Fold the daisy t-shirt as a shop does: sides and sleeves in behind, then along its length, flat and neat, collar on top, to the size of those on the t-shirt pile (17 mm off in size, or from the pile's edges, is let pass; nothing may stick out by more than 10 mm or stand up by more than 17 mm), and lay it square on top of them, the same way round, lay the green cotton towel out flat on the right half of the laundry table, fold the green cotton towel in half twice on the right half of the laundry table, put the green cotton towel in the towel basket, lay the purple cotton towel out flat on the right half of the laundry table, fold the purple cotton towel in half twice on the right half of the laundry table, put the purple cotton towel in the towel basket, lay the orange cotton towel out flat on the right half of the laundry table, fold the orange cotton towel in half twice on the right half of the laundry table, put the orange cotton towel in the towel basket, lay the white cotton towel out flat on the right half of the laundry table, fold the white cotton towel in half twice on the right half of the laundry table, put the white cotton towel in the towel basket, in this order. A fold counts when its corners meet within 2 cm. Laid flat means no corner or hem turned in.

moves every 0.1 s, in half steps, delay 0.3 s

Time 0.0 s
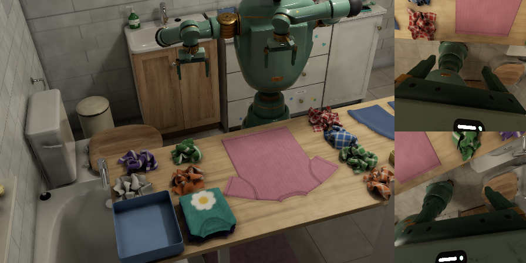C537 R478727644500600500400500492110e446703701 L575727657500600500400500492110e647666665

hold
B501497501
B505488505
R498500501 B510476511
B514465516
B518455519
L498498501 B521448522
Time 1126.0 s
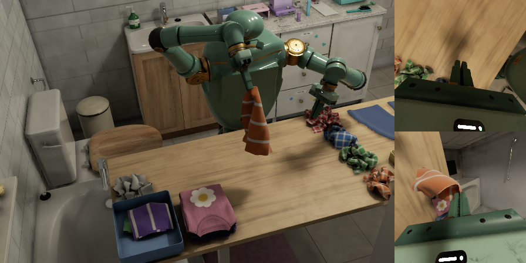C537 R532695562523571434523430433002e451668620 L603758599466592483445495583004e662749652

hold
hold
hold
hold
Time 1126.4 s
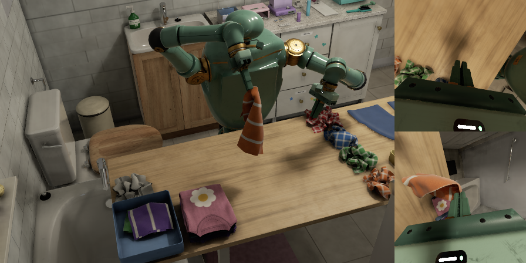C537 R531695562523571434523430433002e450668620 L603758599466592483445495583004e662749652

hold
hold
hold
hold
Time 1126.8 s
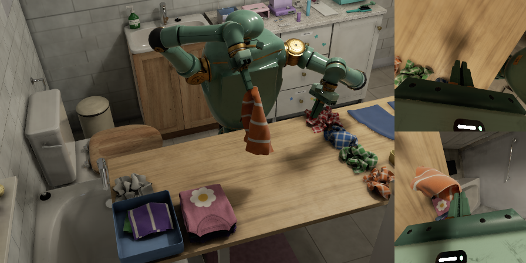C537 R531695562523571434523430433002e450668620 L603758599466592483445495583004e662749652

hold
hold
hold
hold
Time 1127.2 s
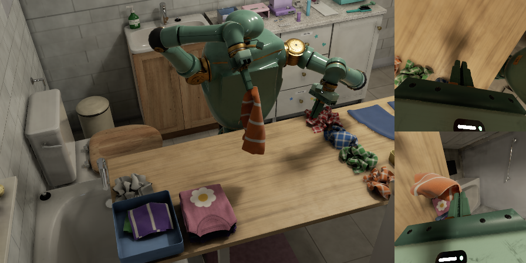C537 R531695562523571434523430433002e450668620 L603758599466592483445495583004e662749652

hold
hold
hold
hold
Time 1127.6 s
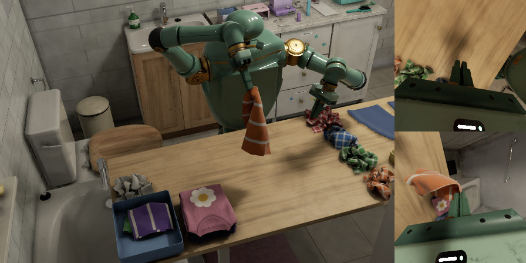C537 R531695562523571434523430433002e450668620 L603758599466592483445495583004e662749652

hold
hold
hold
hold
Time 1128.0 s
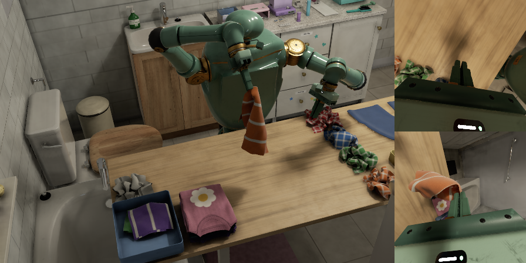C537 R531695562523571434523430433002e450668620 L603758599466592483445495583004e662749652

hold
hold
hold
hold
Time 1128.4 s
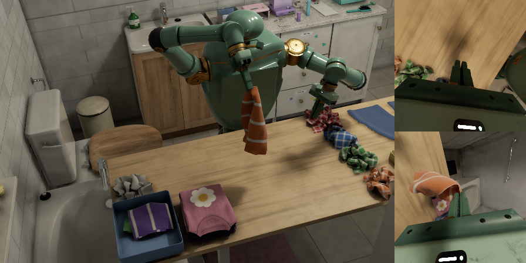C537 R531695562523571434523430433002e450668620 L603758599466592483445495583004e662749652

hold
hold
hold
hold
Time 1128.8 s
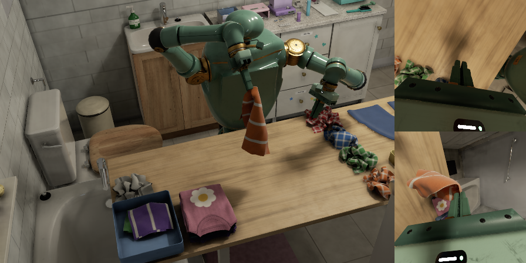C537 R531695562523571434523430433002e450668620 L603758599466592483445495583004e662749652

hold
hold
hold
hold
